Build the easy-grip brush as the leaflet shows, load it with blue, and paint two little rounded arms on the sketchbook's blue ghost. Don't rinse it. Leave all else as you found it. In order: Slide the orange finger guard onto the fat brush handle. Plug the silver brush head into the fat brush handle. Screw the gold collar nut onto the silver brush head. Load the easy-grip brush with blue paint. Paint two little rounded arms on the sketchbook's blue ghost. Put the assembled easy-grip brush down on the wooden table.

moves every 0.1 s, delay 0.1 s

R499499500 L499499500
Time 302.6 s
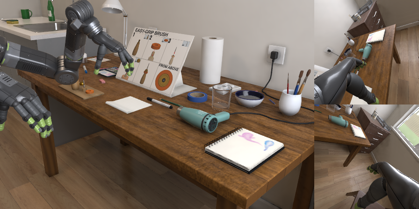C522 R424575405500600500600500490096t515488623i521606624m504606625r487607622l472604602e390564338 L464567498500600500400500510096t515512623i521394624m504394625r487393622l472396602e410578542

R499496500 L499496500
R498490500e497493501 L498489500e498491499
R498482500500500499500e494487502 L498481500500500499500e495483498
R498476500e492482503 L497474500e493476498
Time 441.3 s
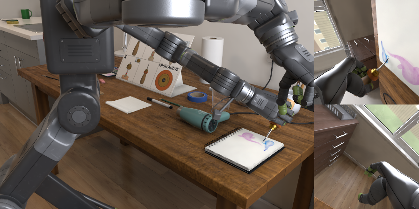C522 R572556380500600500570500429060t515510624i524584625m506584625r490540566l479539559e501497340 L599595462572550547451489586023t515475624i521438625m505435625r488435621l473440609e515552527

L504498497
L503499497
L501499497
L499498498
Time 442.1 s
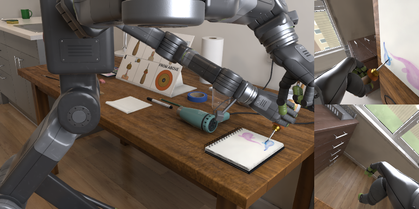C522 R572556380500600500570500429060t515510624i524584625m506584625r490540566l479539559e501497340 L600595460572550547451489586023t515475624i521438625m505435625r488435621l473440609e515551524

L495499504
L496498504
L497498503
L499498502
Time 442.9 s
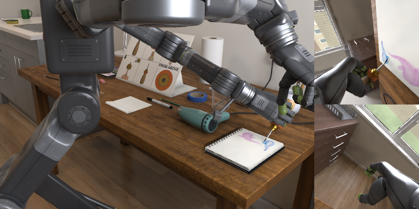C522 R572556380500600500570500429060t515510624i524584625m506584625r490540566l479539559e501497340 L599595461572550547451489586023t515475624i521438625m505435625r488435621l473440609e515551526

L502498498t501489498r500502499
L501498498
L498498500
L495498502
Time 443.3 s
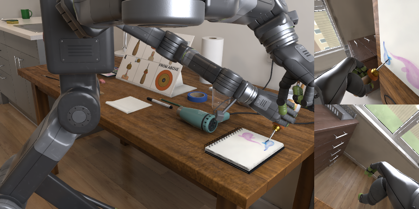C522 R572556380500600500570500429060t515510624i524584625m506584625r490540566l479539559e501497340 L601595460572550547451489586023t516474624i521438625m505435625r488435621l473440609e515550524

L494499504
L494498504
L495496502
L495493499
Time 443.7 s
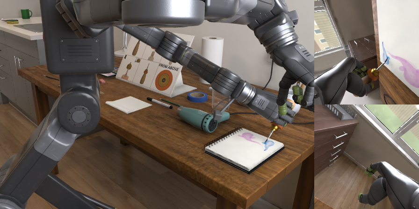C522 R572556380500600500570500429060t515510624i524584625m506584625r490540566l479539559e501497340 L599595461572550547451489586023t516474624i521438625m505435625r488435621l473440609e515551526

L497491499
L500491499
L511493493
L521497487
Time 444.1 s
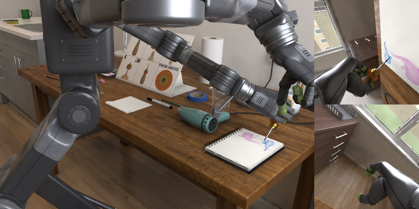C522 R572556380500600500570500429060t515510624i524584625m506584625r490540566l479539559e501497340 L599592460572550547451489586023t516474624i521438625m505435625r488435621l473440609e516550525

L517499490t499489497r500501500
L506499496
hold
hold
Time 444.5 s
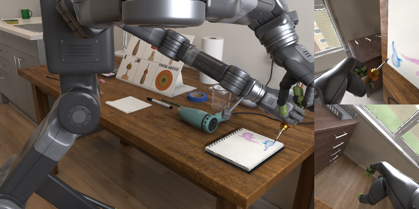C522 R572557380500600500570500429060t515510624i524584625m506584625r490540566l479539559e501497340 L604592457572550548451489586023t516474624i521437625m505435625r488435621l473440609e516548519

L497502503
L496506504
L498507504
L501504504
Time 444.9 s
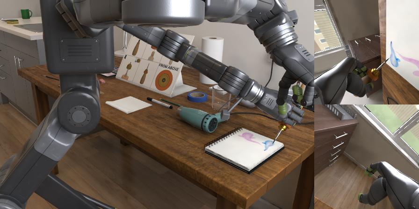C522 R572556381500600500570500429060t515510624i524584625m506584625r490540566l479539559e501497340 L604593457572550547451489586023t516474624i521438625m505435625r488435621l473440609e516549520

L503501501
L503500499
L504498498
L504498497
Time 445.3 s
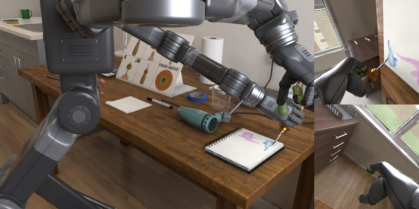C522 R572556380500600500570500429060t515510624i524584625m506584625r490540566l479539559e501497340 L605595458572550547451489586023t516474624i521438625m505435625r488435621l473440609e516549519

L503498497
L502498498
L501498499
L499498498
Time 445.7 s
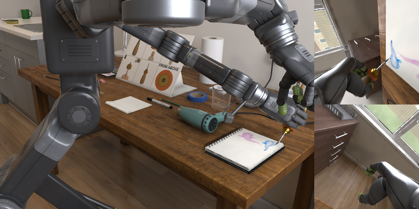C522 R572556380500600500570500429060t515510624i524584625m506584625r490540566l479539559e501497340 L607595457572550547451489586023t516474624i521438625m505435625r488435621l473440609e516549517

hold
L497498500
L496498501
L495499502
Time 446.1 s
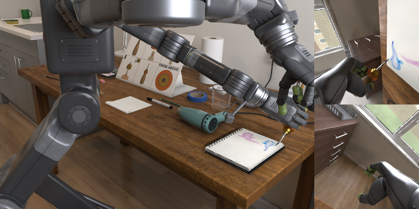C522 R572556380500600500570500429060t515510624i524584625m506584625r490540566l479539559e501497340 L607595456572550547451489586023t516474624i521438625m505435625r488435621l473440609e516549516

L495499502
L494499503t498489498m500503500
L494498505
L495498505
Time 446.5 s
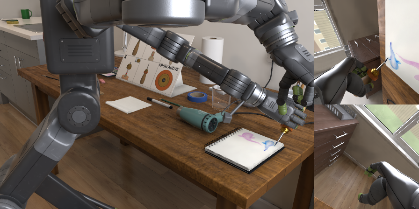C522 R572556380500600500570500429060t515510624i524584625m506584625r490540566l479539559e501497340 L605595456572550547451489586023t516474624i521438625m505435625r488435621l473440609e516549518

L497498505
L499499503
L501499502
L503498499
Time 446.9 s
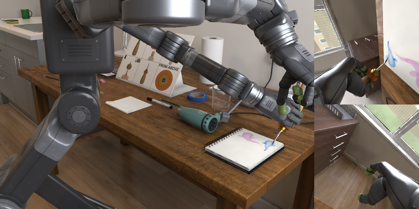C522 R572556380500600500570500429060t515510624i524584625m506584625r490540566l479539559e501497340 L604595458572550547451489586023t515474625i521438625m505435626r488435621l473440609e516550520

L503497498
L503498498
L502498498
L501498498
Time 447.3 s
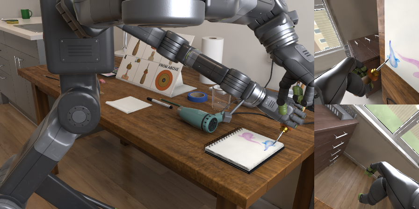C522 R572556380500600500570500429060t515510624i524584625m506584625r490540566l479539559e501497340 L606595457572551547451489586023t515474625i521438625m505435626r487435621l473440609e516549518

L500498499
L499499499
L497499500e501497499
L495499501
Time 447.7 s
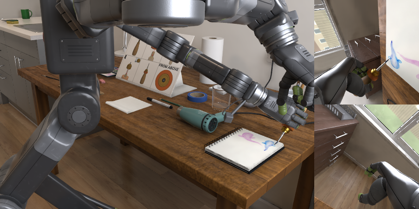C522 R572556380500600500570500429060t515510624i524584625m506584625r490540566l479539559e501497340 L606595456572550547451489586023t515474625i521438625m505435626r487435621l473440609e516549517

L495498503
L495499504
L496499504
L497499503
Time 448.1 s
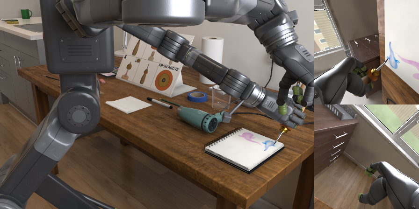C522 R572556380500600500570500429060t515510624i524584625m506584625r490540566l479539559e501497340 L605595457572550547451489586023t515474625i521438625m505435626r487435621l473440609e516549519

L499498501
L502498499t500489497m499503498
L504498497
L503498497
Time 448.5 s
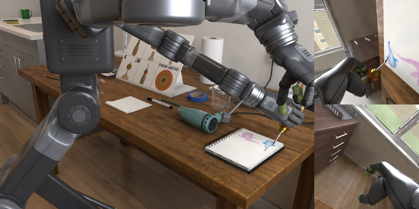C522 R572556380500600500570500429060t515510624i524584625m506584625r490540566l479539559e501497340 L605595457572550547451489586023t515474625i521438625m504435625r487435621l473440609e516549519

L500495498
L497493499
L497491499
L496490501
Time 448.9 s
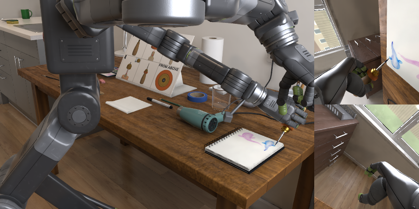C522 R572556380500600500570500429060t515510624i524584625m506584625r490540566l479539559e501497340 L606594456572550547451489586023t515474624i521437625m504435625r487435621l473440609e516548517

L487493509
L479497516
L482500513
L492499506
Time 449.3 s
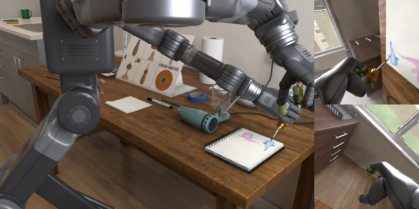C522 R572556380500600500570500429060t515510624i524584625m506584625r490540566l479539559e501497340 L601592459572550547451489586023t515474624i521437625m504435625r487435621l473440609e516549524

hold
hold
hold
hold
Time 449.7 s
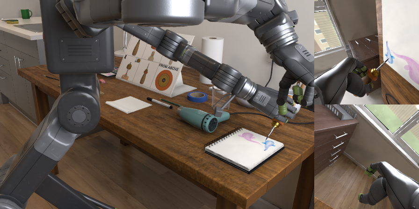C522 R572556380500600500570500429060t515510624i524584625m506584625r490540566l479539559e501497340 L599592460572550547451489586023t515474624i521437625m504435625r487435621l473440609e515550526

L498503502
L497508502
L499509502
L501505502
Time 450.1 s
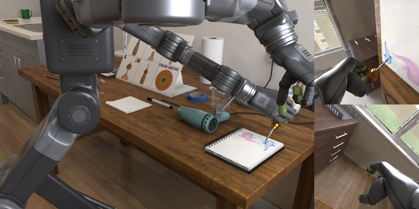C522 R572556380500600500570500429060t515510624i524584625m506584625r490540566l479539559e501497340 L599594461572550548451489586023t515474624i521437625m504435625r487435621l473440609e515551526

L499502502
L496500503
L494499504
L494498505
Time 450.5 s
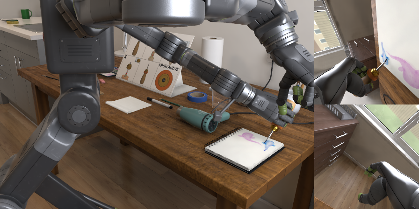C522 R572556380500600500570500429060t515510624i524584625m506584625r490540566l479539559e501497340 L599596461572550547451489586023t515474624i521437625m504435625r487435621l473440609e514552526

L495499503
L497499503
L498499503
L498498503
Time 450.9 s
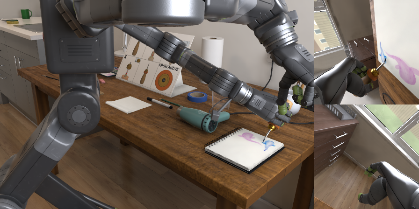C522 R572556380500600500570500429060t515510624i524584625m506584625r490540566l479539559e501497340 L597596462572550547451489586023t515474624i521437625m504435625r487435621l473440609e514552528

hold
L499498502
hold
L501498501
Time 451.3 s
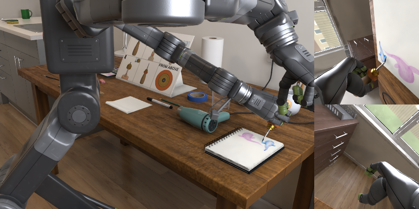C522 R572556380500600500570500429060t515510624i524584625m506584625r490540566l479539559e501497340 L597596463572551547451489586023t515474624i521437625m504435625r487435621l473440609e514552529

L501498499
L502498499
L502498498
L502498498e503496495
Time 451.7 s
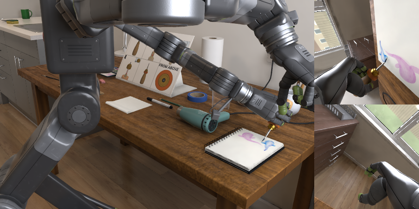C522 R572556380500600500570500429060t515510624i524584625m506584625r490540566l479539559e501497340 L598596463572551547451489586023t515474624i521437625m504435625r487435621l473440609e514552528

L502498497
L502499498
L500498498
L499498499
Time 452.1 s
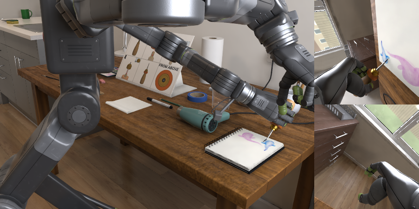C522 R572556380500600500570500429060t515510624i524584625m506584625r490540566l479539559e501497340 L599596462572550547451489586023t515474624i521438625m504435625r487435621l473440609e515551526

L497498500
L496498502
L495499504
L496499504
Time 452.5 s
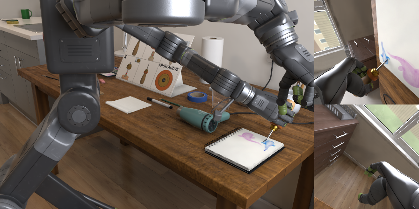C522 R572556380500600500570500429060t515510624i524584625m506584625r490540566l479539559e501497340 L599595461572550547451489586023t515474624i521437625m504435625r487435621l473440609e515551526

L496498503
L497498503
L496496501
L496493499
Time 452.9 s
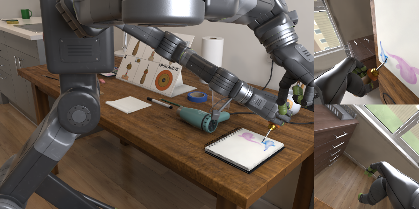C522 R572556380500600500570500429060t515510624i524584625m506584625r490540566l479539559e501497340 L598595463572550547451489586023t515474624i521437625m503435625r487435621l473440609e514551528

L496490499
L499490500
L507493495
L514497490
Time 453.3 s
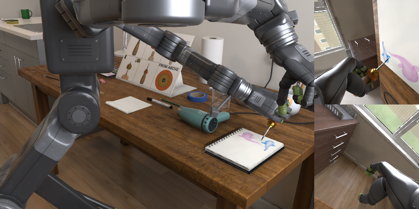C522 R572556380500600500570500429060t515510624i524584625m506584625r490540566l479539559e501497340 L597593462572550547451489586023t515474624i521437625m503435625r487435621l473440609e515551529

L518499487
L516500488
L510499493
hold
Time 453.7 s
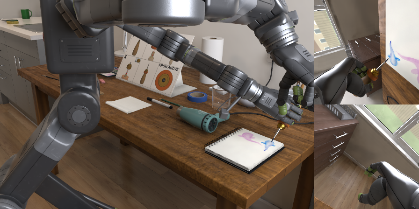C522 R572556380500600500570500429060t515510624i524584625m506584625r490540566l479539559e501497340 L604593457572551548451489586023t515474624i521437625m503435625r487435621l473440609e516548519

L499498501
hold
hold
L499502501
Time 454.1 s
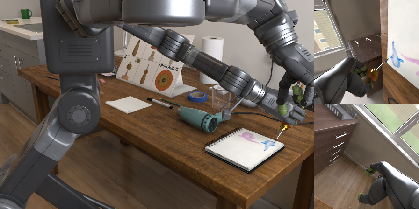C522 R572556381500600500570500429060t515510624i524584625m506584625r490540566l479539559e501497340 L605593457572550547451489586023t515474624i521437625m503435625r487435621l473440609e516548519

L500505501
L501506502
L502504503
L503502502
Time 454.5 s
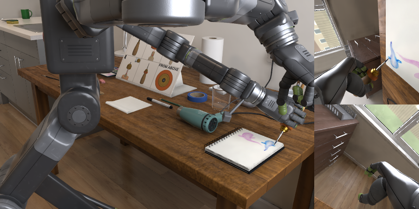C522 R572556380500600500570500429060t515510624i524584625m506584625r490540566l479539559e501497340 L605595457572550547451489586023t515474624i521437625m503435625r487435621l473440609e516549518

L503499499
L503498498
L502498498
L502498498
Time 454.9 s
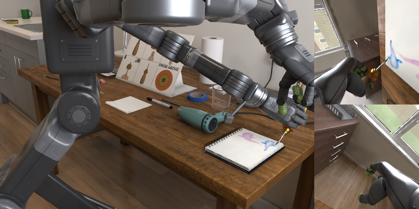C522 R572556380500600500570500429060t515510624i524584625m506584625r490540566l479539559e501497340 L607595457572550547451489586023t515474624i521438625m503435625r487435621l473440609e516549516

L502498498
L501499498
hold
L498498500
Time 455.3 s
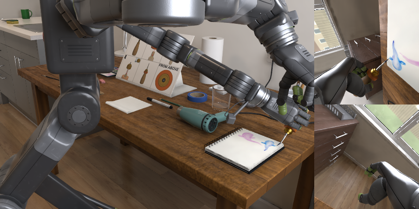C522 R572556380500600500570500429060t515510624i524584625m506584625r490540566l479539559e501497340 L608595456572550547451489586023t515474624i521438625m503435625r487435621l473440609e516548514

hold
L498498500
L498499501
L497499501
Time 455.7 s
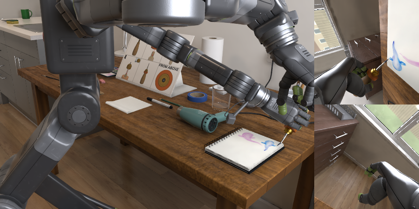C522 R572556380500600500570500429060t515510624i524584625m506584625r490540566l479539559e501497340 L608595455572550547451489586023t515474624i521438625m503435625r487435621l473440609e516548514

L496499503
L495498503
L495498504
L496498504
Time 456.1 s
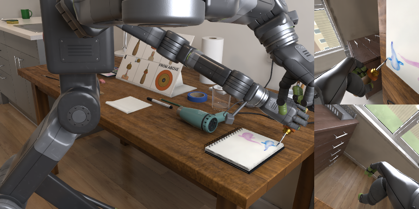C522 R572556380500600500570500429060t515510624i524584625m506584625r490540566l479539559e501497340 L607595456572550547451489586023t515474624i521438625m503435625r487435621l473440609e516549516

L497498505
hold
L498499502
L499499500t498489497i499507498m501503499r500501500
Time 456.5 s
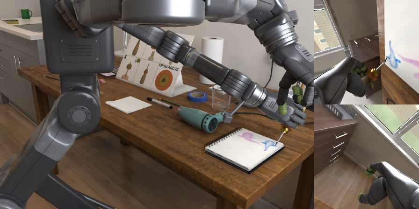C522 R572556380500600500570500429060t515510624i524584625m506584625r490540566l479539559e501497340 L606595457572550547451489586023t515474624i521438625m503435625r487435621l473440609e516549518

L501499499
L502498498
L502498498
L502498498
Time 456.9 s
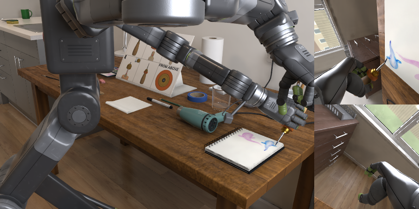C522 R572556380500600500570500429060t515510624i524584625m506584625r490540566l479539559e501497340 L607596457572550548451489586023t514474624i520438625m504435625r487435621l473440609e516549517

L501498498t500489498
L498496498
L496493498e503496500
L497490499e504494501
